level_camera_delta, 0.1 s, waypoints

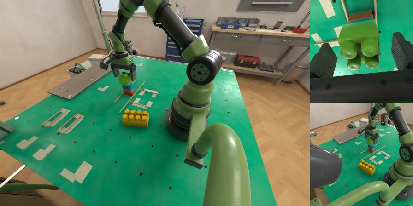R -158 284 492, 0 100 0, -93 0 35, 94. Camera 409, 0 71 71, 100 0 0

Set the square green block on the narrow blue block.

R500435501499501501500
